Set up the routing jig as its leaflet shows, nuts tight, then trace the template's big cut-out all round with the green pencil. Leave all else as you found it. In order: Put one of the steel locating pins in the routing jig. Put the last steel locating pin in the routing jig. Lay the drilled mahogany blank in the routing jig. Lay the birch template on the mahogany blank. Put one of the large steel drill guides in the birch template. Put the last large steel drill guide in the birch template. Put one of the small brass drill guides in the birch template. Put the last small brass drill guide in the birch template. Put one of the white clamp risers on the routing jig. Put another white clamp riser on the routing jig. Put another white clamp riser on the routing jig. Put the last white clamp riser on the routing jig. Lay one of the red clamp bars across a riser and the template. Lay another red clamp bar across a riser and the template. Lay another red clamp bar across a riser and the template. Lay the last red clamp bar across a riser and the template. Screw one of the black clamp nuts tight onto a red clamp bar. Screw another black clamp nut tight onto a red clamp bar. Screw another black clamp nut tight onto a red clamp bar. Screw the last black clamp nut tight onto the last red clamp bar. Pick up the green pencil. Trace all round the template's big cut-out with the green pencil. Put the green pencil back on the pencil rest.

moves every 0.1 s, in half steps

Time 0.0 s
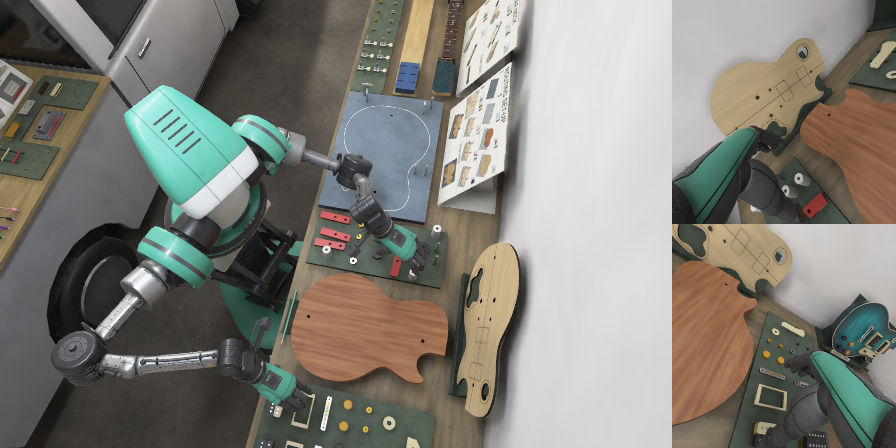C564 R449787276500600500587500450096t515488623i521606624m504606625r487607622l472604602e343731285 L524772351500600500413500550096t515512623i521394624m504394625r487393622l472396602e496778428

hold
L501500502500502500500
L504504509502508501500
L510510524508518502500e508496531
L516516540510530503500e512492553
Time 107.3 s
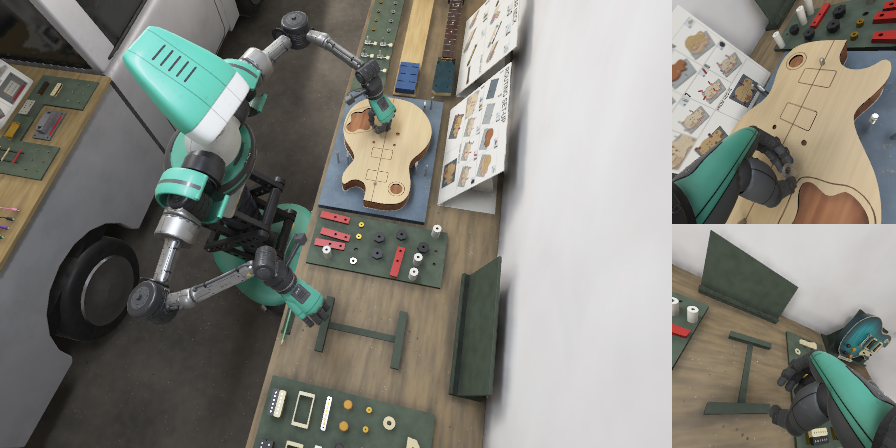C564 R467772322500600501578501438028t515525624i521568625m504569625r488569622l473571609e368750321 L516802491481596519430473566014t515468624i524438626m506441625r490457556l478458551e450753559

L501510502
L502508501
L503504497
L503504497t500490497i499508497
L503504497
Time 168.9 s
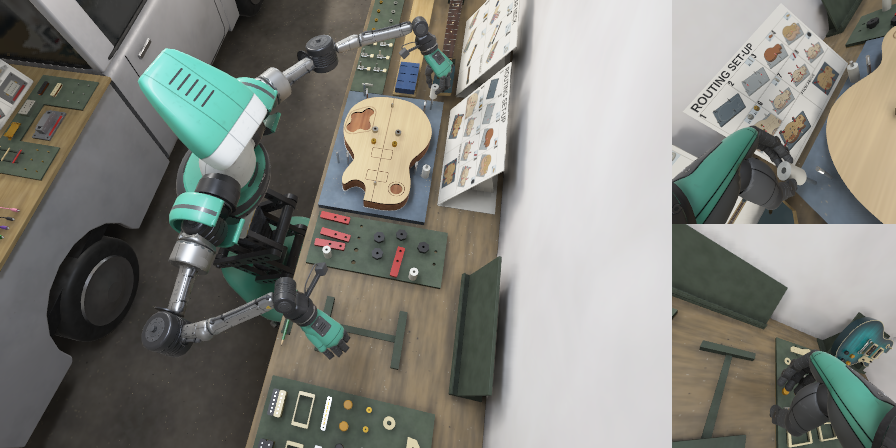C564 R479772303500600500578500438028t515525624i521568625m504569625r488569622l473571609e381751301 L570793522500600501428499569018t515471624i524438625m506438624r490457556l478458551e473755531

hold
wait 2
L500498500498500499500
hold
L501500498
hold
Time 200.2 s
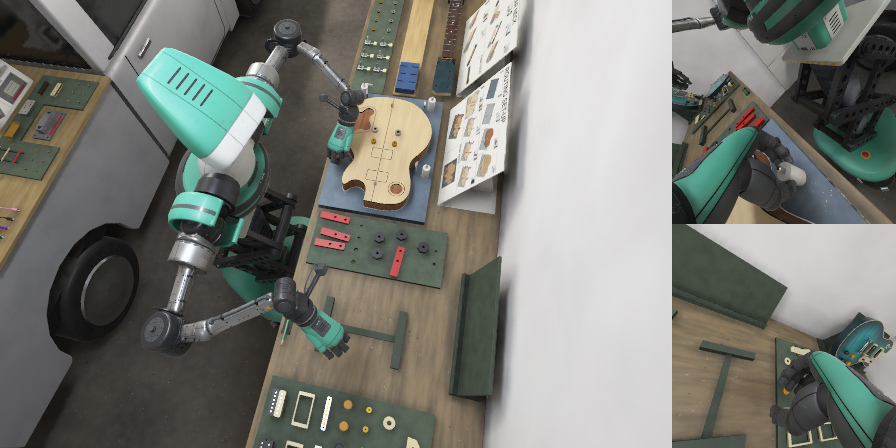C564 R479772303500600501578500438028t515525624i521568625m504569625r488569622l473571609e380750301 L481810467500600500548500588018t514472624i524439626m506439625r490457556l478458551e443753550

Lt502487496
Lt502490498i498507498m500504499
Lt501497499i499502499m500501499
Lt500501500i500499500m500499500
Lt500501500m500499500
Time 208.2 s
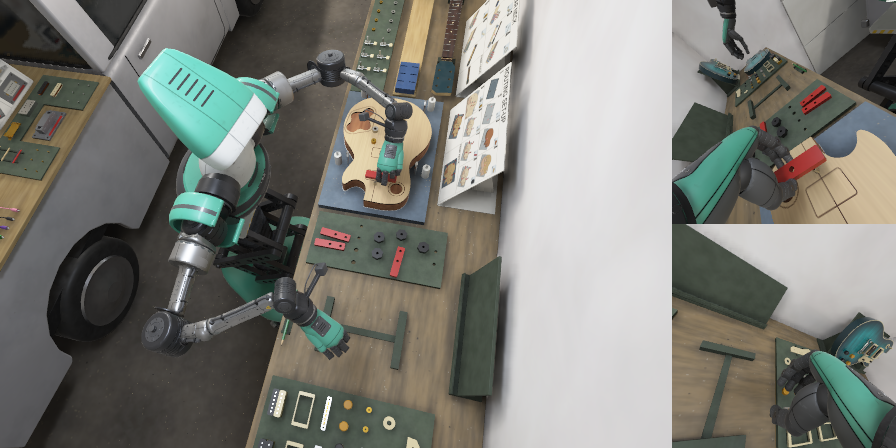C564 R479772303500600500578500438028t515525624i521568625m504569625r488569622l473571609e381750301 L520793433499600500527500596019t515471624i524437626m506437625r490457556l478458551e480761520

L594500550501498498500
L591500551501496498500
L588500550e518486468
L577508545
L561514534502498499500
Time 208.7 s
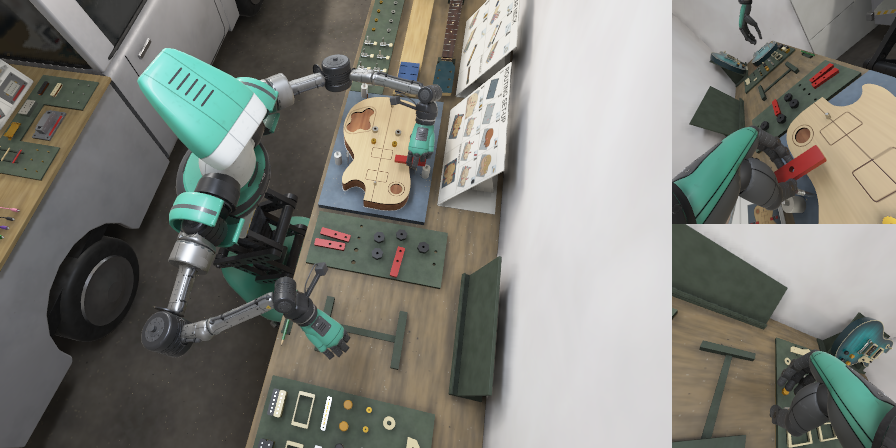C564 R480772303500600500578500438028t515525624i521568625m504569625r488569622l473571609e380750301 L546793448500600499525501597019t515471624i524437626m506437625r490457556l478458551e485759511

L532524518
L510524503
L501516498
hold
hold
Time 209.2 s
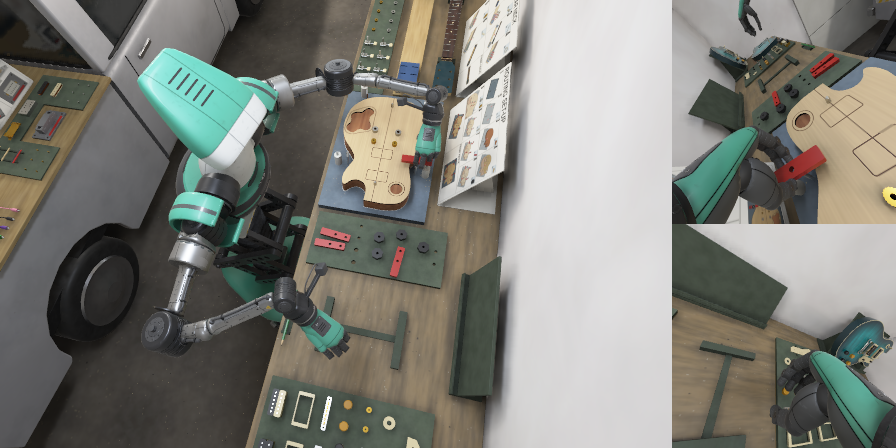C564 R479772303500600500578500438028t515525624i521568625m504569625r488569622l473571609e380750301 L551798450500600500524500597019t515471624i524437626m506437625r490457556l478458551e486760509

hold
L499502498
L499506496500498500500
L499508496
L501510498
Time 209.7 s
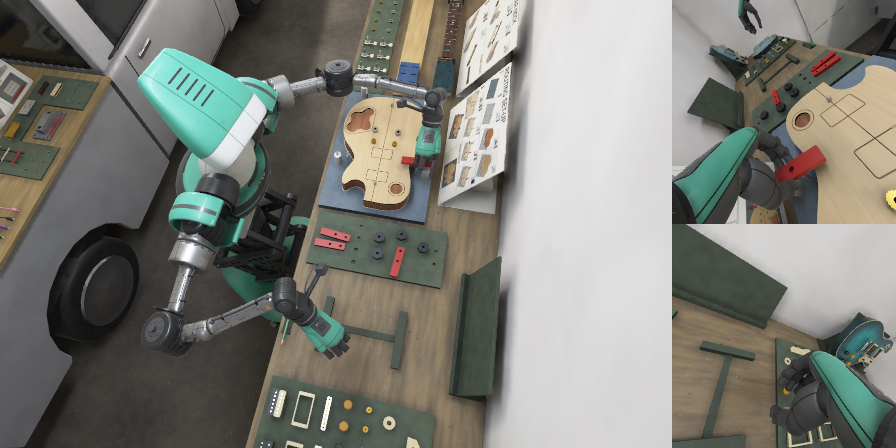C564 R479772303500600500578500438028t515525624i521568625m504569625r488569622l473571609e380750301 L551799449500600500523500597019t515471624i524437626m506437625r490457556l478458551e486761509

L500510500
L500510500
L500512500
L498512499t501483495i498509497m500508497
L498510501
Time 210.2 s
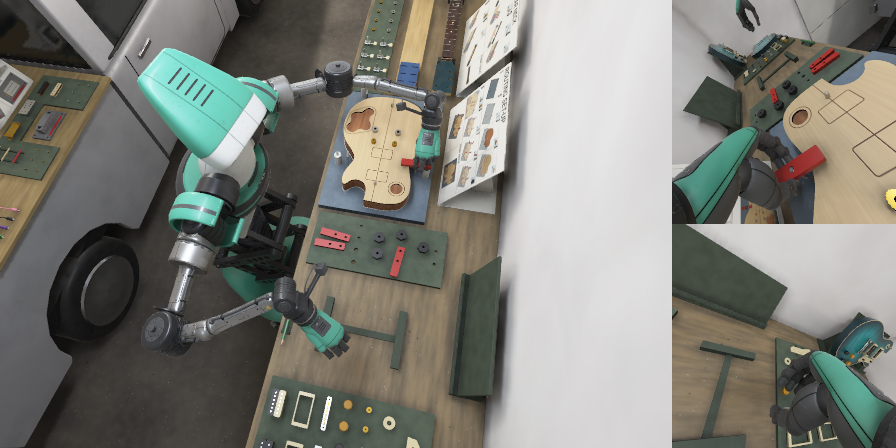C564 R479772303500600500578500438028t515525624i521568625m504569625r488569622l473571609e380750301 L550803450500600500523500597019t515471624i524437626m506437625r490457556l478458551e486762509

L499510502
L502510501
L500510500
L500506500
L500502500
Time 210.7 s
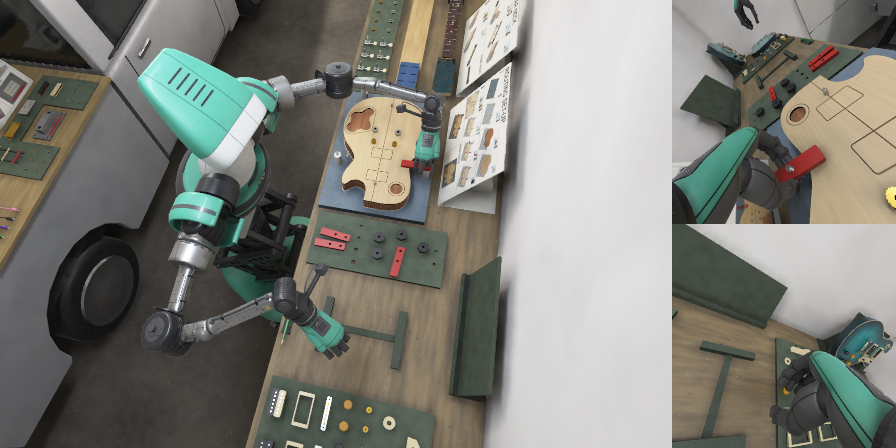C564 R479772303500600500578500438028t515525624i521568625m504569625r488569622l473571609e380750301 L551805450500600500523500597019t515471624i524437626m506437625r490457556l478458551e486763509

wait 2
Lt501491498i499505499m500504499
Lt501500500i500500501m500501500
Lt500501500i500499500m500499500
Lt500501500i500498500m500498500
Lt500502500i500498499m500497500
Lt500502500i500497500m500497500
Lt500504500i500495500m500495500r500501504l500501503
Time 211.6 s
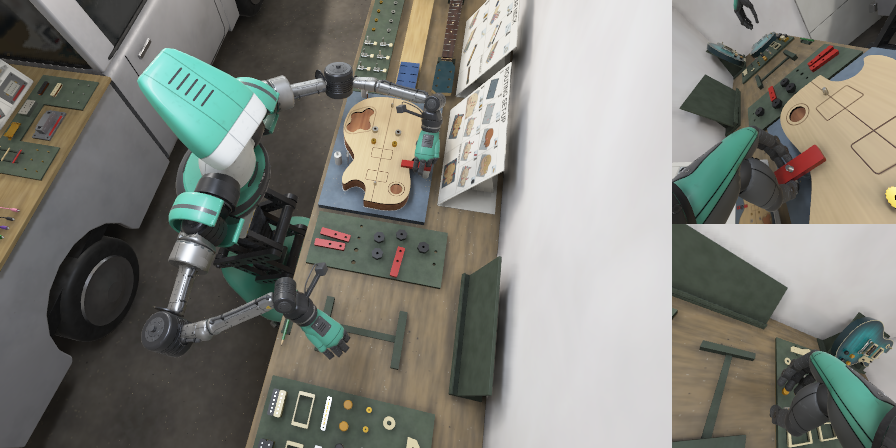C564 R479772303500600500578500438028t515525624i521568625m504569625r488569622l473571609e380750301 L551805450500600500523500597025t515474624i524435626m506434625r490457556l478458551e486763509

Lt500502500
Lr500502507l501502506
Lr500500504l500501503
Lr500499503l500500503
Lr500500502l500500502
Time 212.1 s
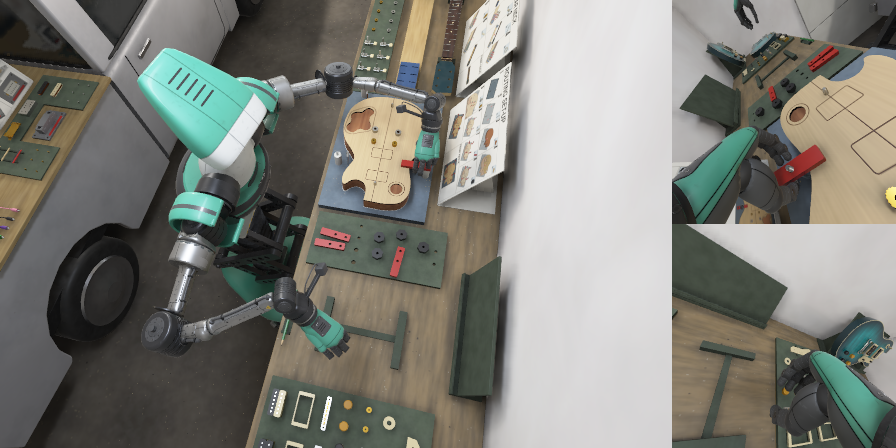C564 R479772303500600500578500438028t515525624i521568625m504569625r488569622l473571609e380750301 L551805450500600500523500597031t515476624i524430626m506430625r490458563l478460556e486763509

L495484496
L488456492
L469448479500498500500r500501501l501500501e494480521
L441462458r500501501
L423482442r500501501
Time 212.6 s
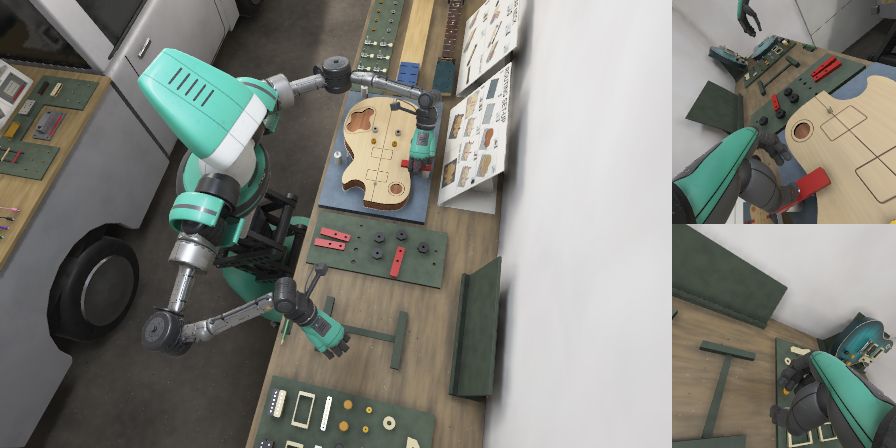C564 R480772303500600501578500438028t515525624i521568625m504569625r488569622l473571609e381750301 L546797446500600500522500598031t515476624i524430626m506430625r490459565l479460558e484760513

L417490434r500500501l500501501
L417496434r500500501
L416496436e492502512
L414496438e496498507
L413498440499498502500e499498502
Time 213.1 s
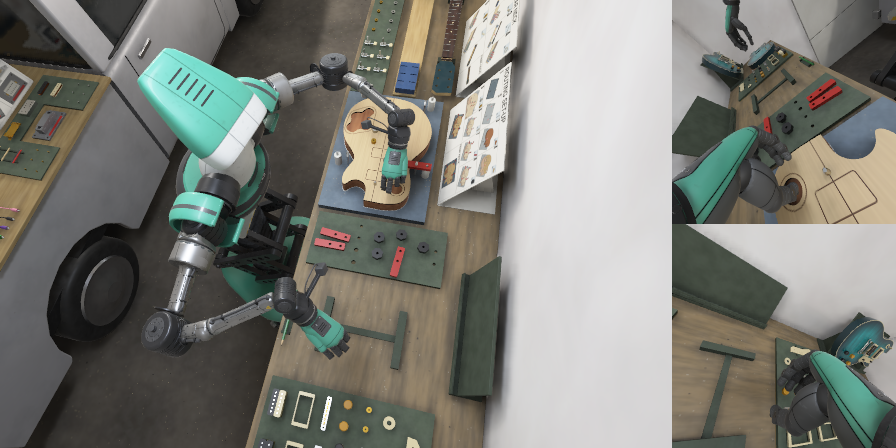C564 R479772303500600500578500438028t515525624i521568625m504569625r488569622l473571609e381750301 L521795427501600501522499598031t515476624i524430626m506430625r490460566l479461560e482761517

L414500438
L416500436
L416500436498500499500
L414498436
L412498437
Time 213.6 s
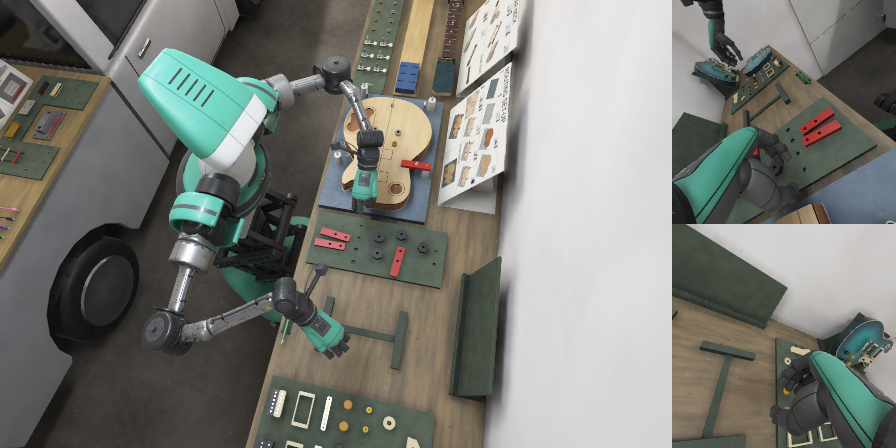C564 R479772303500600500578500438028t515525624i521568625m504569625r488569622l473571609e381750301 L497795409501600500521500598031t515476624i524430626m506430625r490460566l479461560e485762512

L410498437500498500500e518492459
L410500437e518490451
L412500435e519492443
L423512442e516500444
L442532456
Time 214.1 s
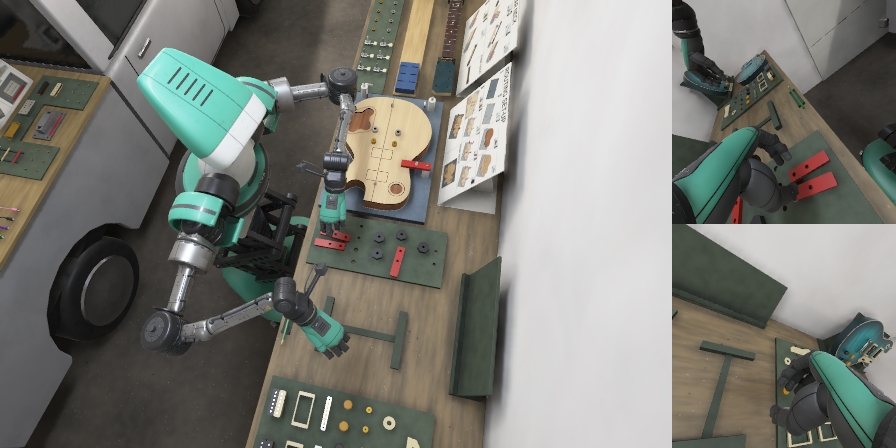C564 R479772303500600500578500438028t515525624i521568625m504569625r488569622l473571609e380750301 L474796392501600501520499598031t515476624i524430626m506430625r490460566l479461560e490760497

L464544473
L483550487
L493542496
hold
hold
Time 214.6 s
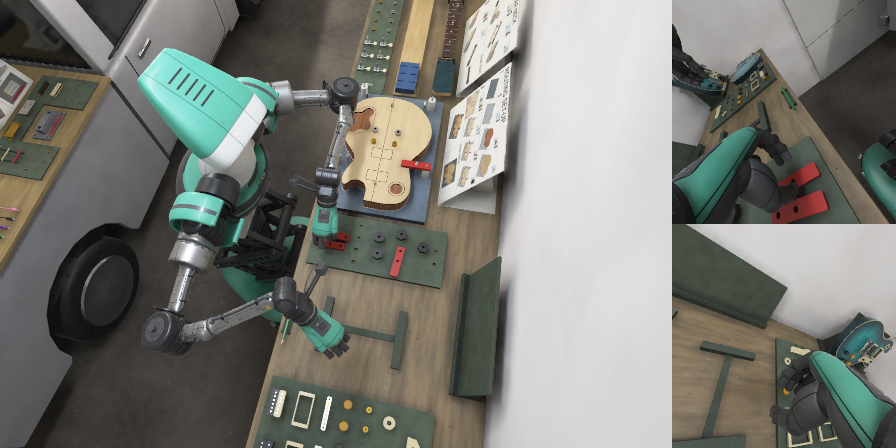C564 R479772303500600500578500438028t515525624i521568625m504569625r488569622l473571609e381750301 L469807388500600500520500598031t515476624i524430626m506430625r490460566l479461560e490765493

hold
L498516499500502500500
L496534499500504500500
L496538499500504500500
L496534499500504500500
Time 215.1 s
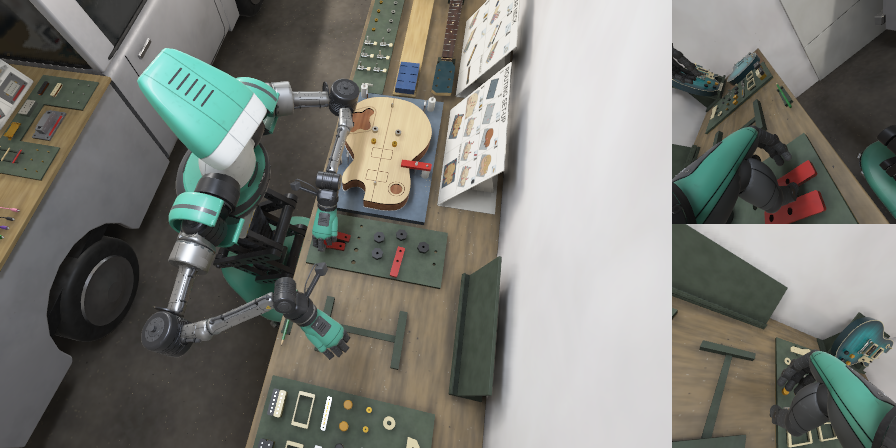C564 R479772303500600500578500438028t515525624i521568625m504569625r488569622l473571609e381750301 L468812388500600500522499597031t515476624i524430626m506430625r490460566l479461560e489768493

L498530499
L498524499
L500514500
hold
hold
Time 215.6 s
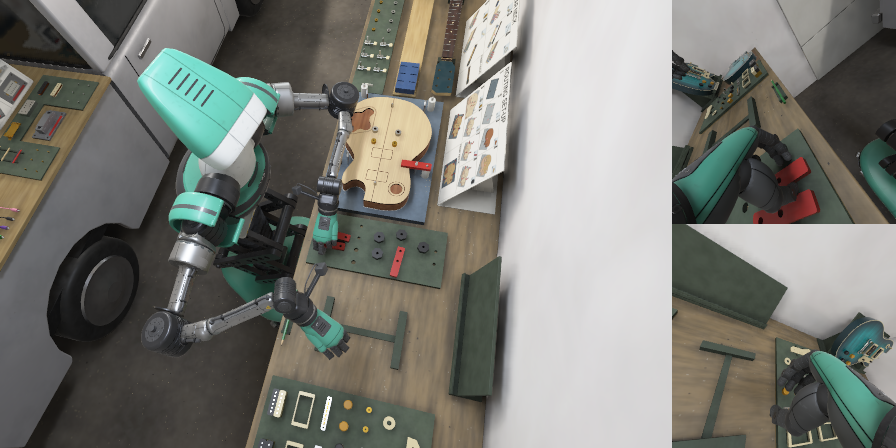C564 R479772303500600500578500438028t515525624i521568625m504569625r488569622l473571609e381750301 L468818387500600500523499597031t515476624i524430626m506430625r490460566l479461560e489771493

hold
L498502499
L499504498
L499510498
L499514498
hold
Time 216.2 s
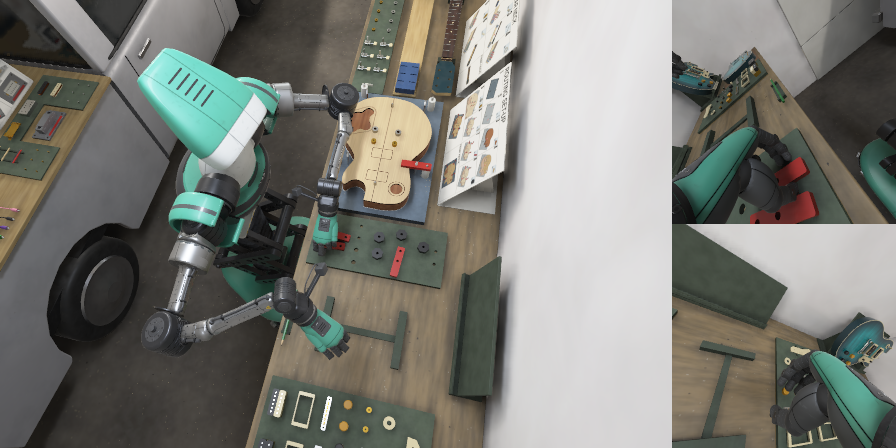C564 R479772303500600500578500438028t515525624i521568625m504569625r488569622l473571609e381750301 L467820387500600500523500597031t515476624i523431626m506430625r490460566l479461560e488772493

hold
L500504500500500500500i500499500
hold
Lt500497500i500503500m500503500
L499502502t500495500i500505500m500505500
L501502504m500505500e501494504
Lt500495500i500506500m500505500
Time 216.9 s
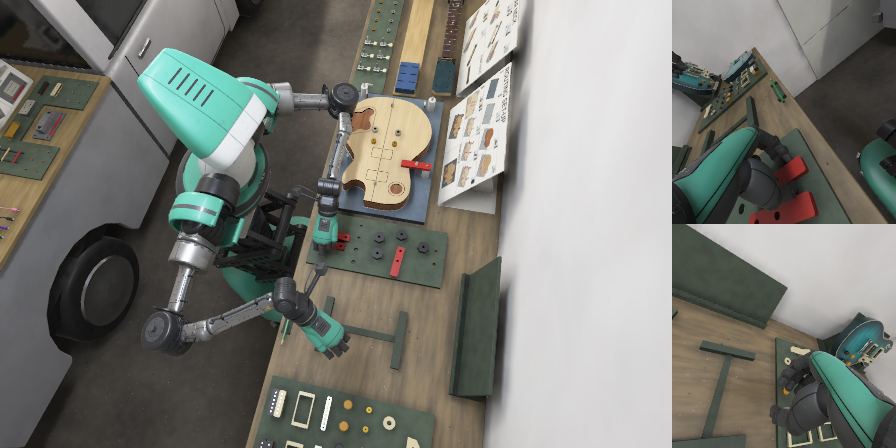C564 R479772303500600500578500438028t515525624i521568625m504569625r488569622l473571609e381750301 L468820387500600500523500597024t515474625i523435626m506435625r490460566l479461560e488771493

Lt500495500i500506500m500505500
Lt500495500i500501500m500505500
Lt500496499i500503499m500502499
Lt501489497i499505498m500504498r500500498l500500498
Lt501483494i499509497m499506496r500500497l501500497
Lt502481494i499509497m499508496
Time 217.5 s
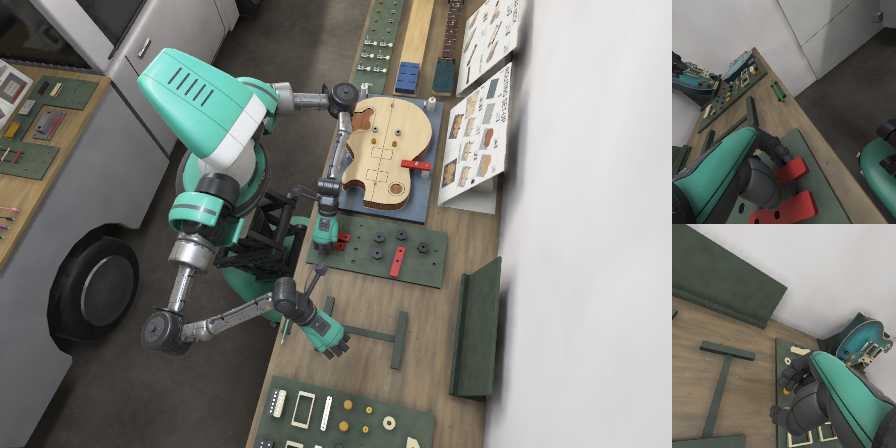C564 R479772303500600500578500438028t515525624i521568625m504569625r488569622l473571609e380750301 L468820387500600500523500597020t515472624i524438625m507437625r490460564l479461558e488771493

Lt502481494i499510497r500500497l501499497
Lt502482495m500508497r500500497
Ll501500498
Lr500500497l500500498
hold
L498498499r500499497l500500498
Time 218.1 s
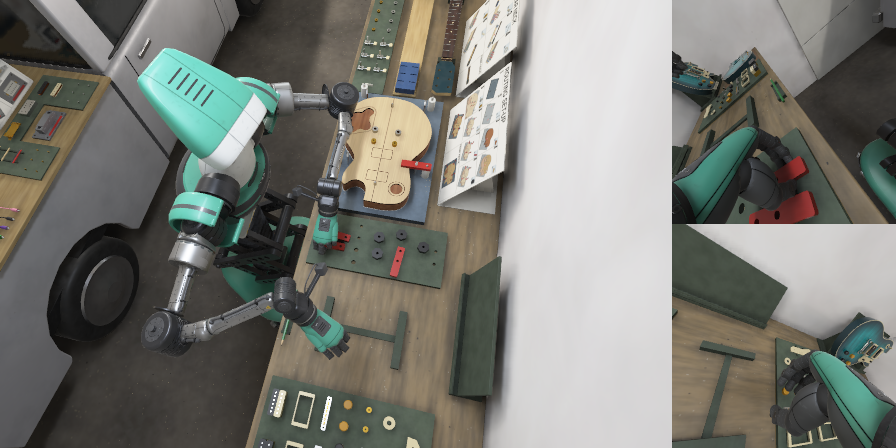C564 R479772303500600500578500438028t515525624i521568625m504569625r488569622l473571609e380750301 L468820387500600500523500597019t515472624i524438625m507438625r490460559l479460554e488771493

L500486500
L500466500l500499498
L499436502r499499498
L499412504
L508404517500498500500
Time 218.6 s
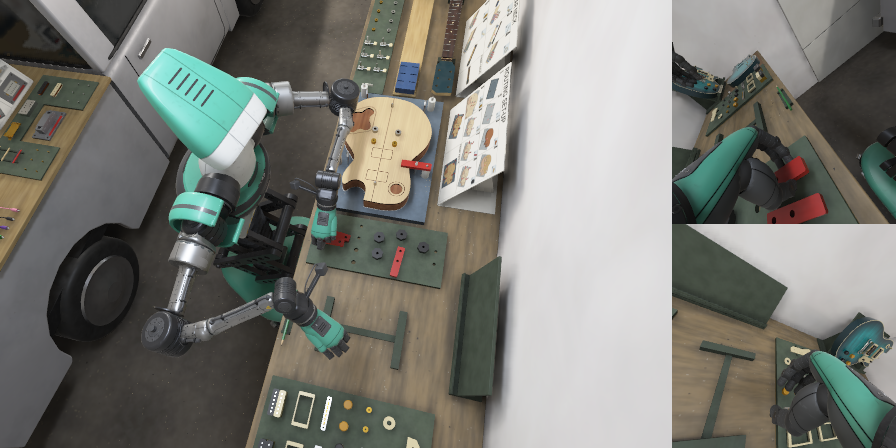C564 R479772303500600500578500438028t515525624i521568625m504569625r488569622l473571609e380750301 L468807387500600500523500597019t515472624i524438625m507437625r490459557l478459552e490766493

L522410533500494500500r500498499l500499499e501454532
L540436555500488500500e491466560
L556466574500484500500e479484581
L561488584501484502500e469496587
L562498587501484502500e462500587
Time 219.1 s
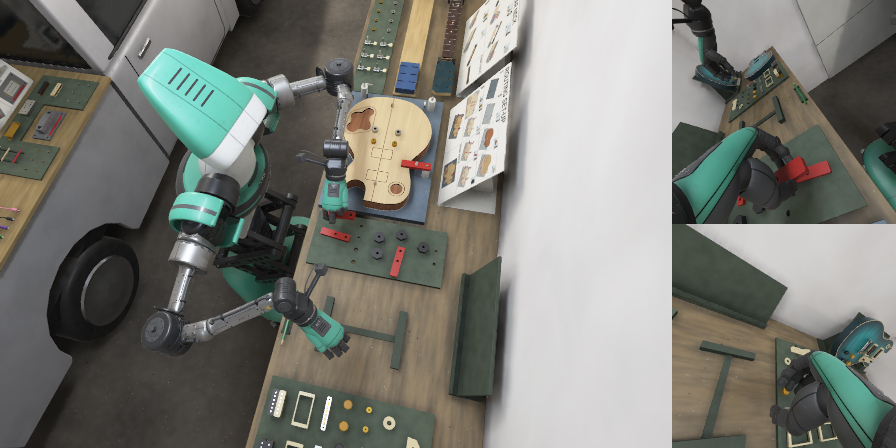C564 R479772303500600501578500438028t515525624i521568625m504569625r488569622l473571609e380750301 L479793403500600500512500599019t515472624i524438625m507437625r490457556l478458551e486759510

L564500587500482500500e455498585
L566500588500482500500e453496578
L564500587502484501500
L565502585502482501500
L565498585502482499500
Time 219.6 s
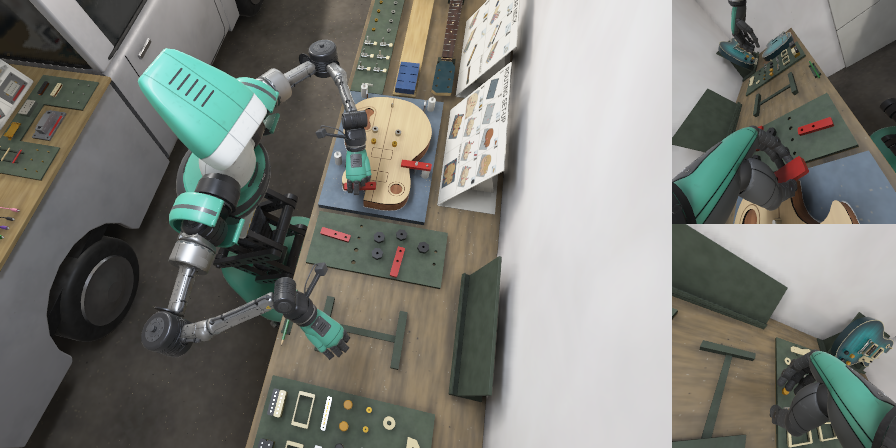C564 R479772303500600501578500438028t515525624i521568625m504569625r488569622l473571609e381751301 L495793425500600499497501600019t515472624i524438625m507437625r490457556l478458551e472758531

L564498587502484499500
L564498587500484500500
L565500585500482500500
L563500585502482501500
L561500586502482501500
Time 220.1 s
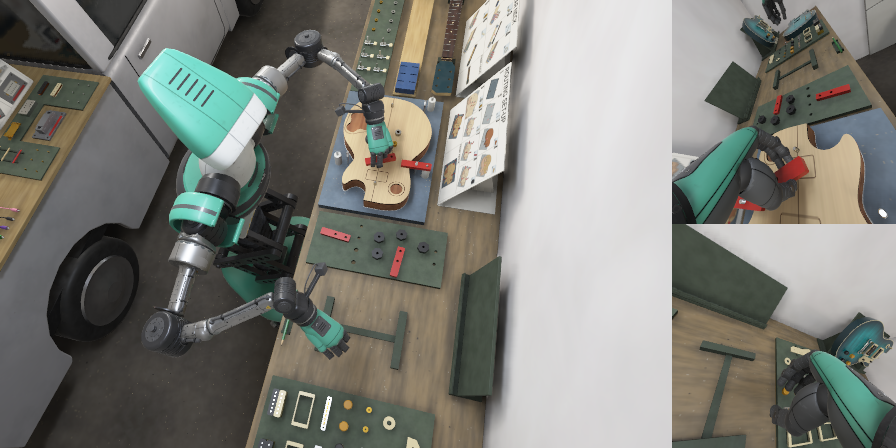C564 R479772303500600501578500438028t515525624i521568625m504569625r488569622l473571609e381751301 L514793451500600500479500598019t515472624i524438625m507437625r490457556l478458551e461757541

L561500586500482500500e474488518
L561498586501482498500e480488513
L561498586501482498500e482494512
L561500586502484501500e493500504
L563498585502484501500e498498501
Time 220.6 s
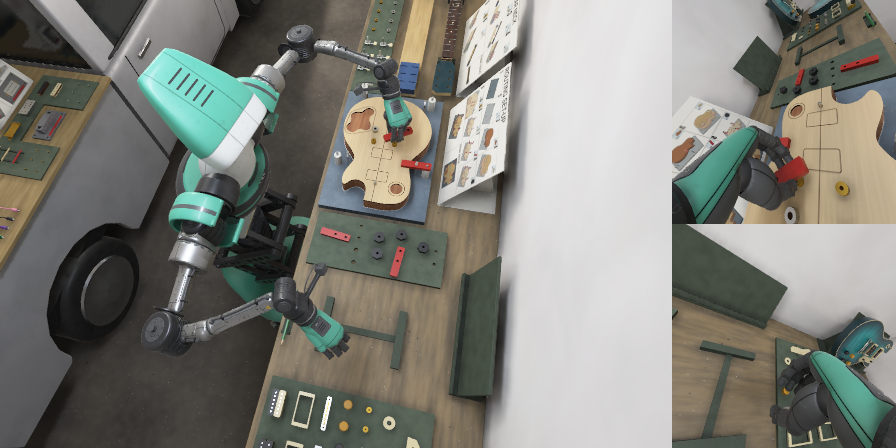C564 R479772303500600501578500438028t515525624i521568625m504569625r488569622l473571609e380750301 L529793473500600499464501593019t515472624i524438625m507437625r490457556l478458551e456755544

L565498585501482498500
L564500587501482498500t503482495
L566500590502482501500
L566500590502482501500
L564500589501484498500
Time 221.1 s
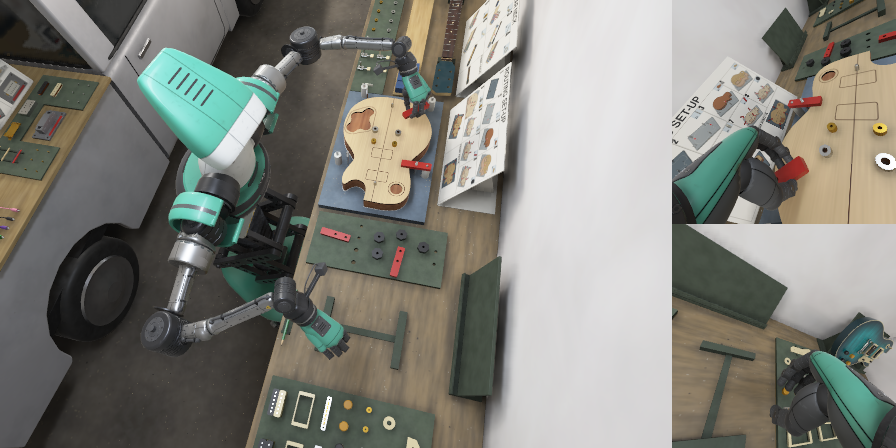C564 R479772303500600500578500438028t515525624i521568625m504569625r488569622l473571609e380750301 L549793500499600500448500585019t516472624i524438625m507438625r490457556l478458551e459756542

L556504579501486498500
L547510561502486499500
L526518532
L508522509
L499516498
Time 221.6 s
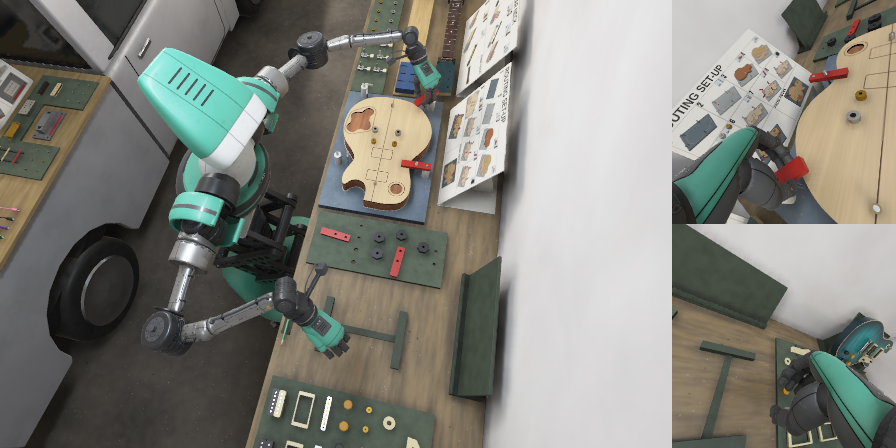C564 R480772303500600500578500438028t515525624i521568625m504569625r488569622l473571609e380750301 L559797513500600500441500580019t516472624i524438625m507438625r490457556l478458551e464757538

L499504498
hold
hold
L498502499
L496506499
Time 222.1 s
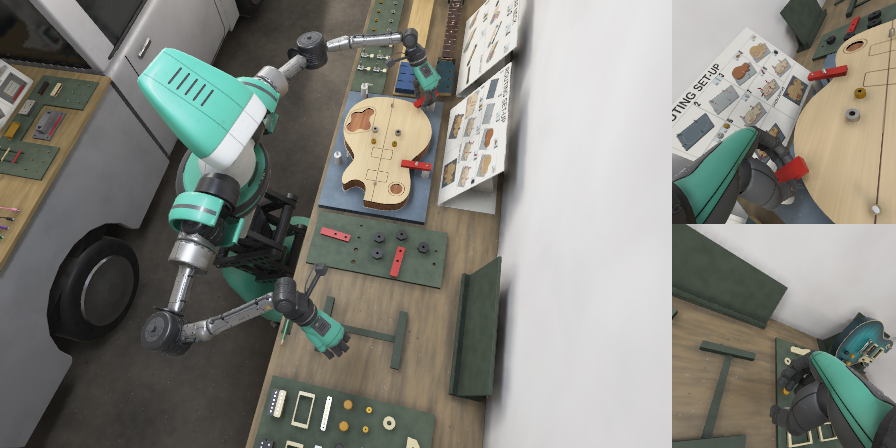C564 R479772303500600500578500438028t515525624i521568625m504569625r488569622l473571609e380750301 L558798513500600500440500580019t516472624i524438625m507438625r490457556l478458551e464757538

L496510499
L498510499
L498510499
L498510499
L498510499
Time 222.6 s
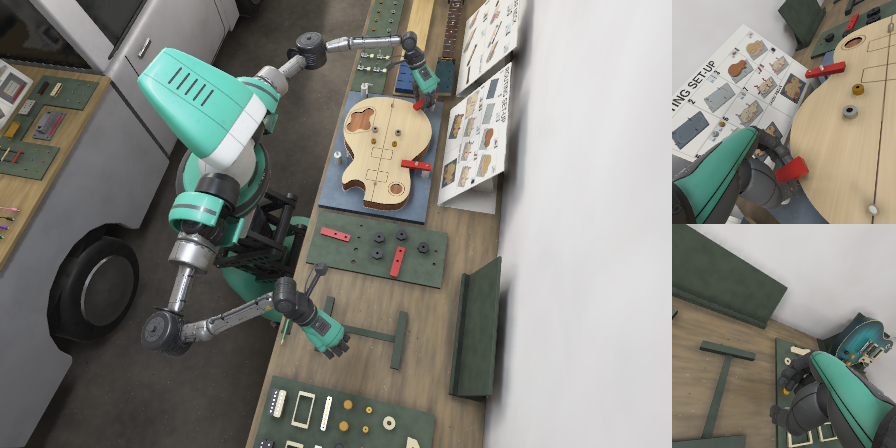C564 R480772303500600500578500438028t515525624i521568625m504569625r488569622l473571609e380750301 L558801513500600500441500580019t515472624i524438625m507438625r490457556l478458551e463758539

L498510499
L500510500
L500510500
L500510500
L498510499
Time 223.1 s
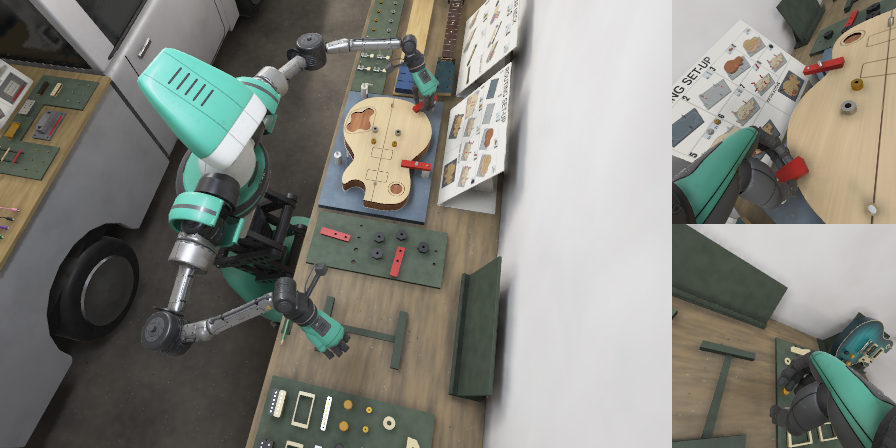C564 R479772303500600500578500438028t515525624i521568625m504569625r488569622l473571609e380750301 L558804513500600500441500580019t515472624i524438625m507438625r490457556l478458551e463759539

L498506499
L500502500
hold
hold
Lt502486496i498508498m499506498
Lt501495499i499503499m500502499
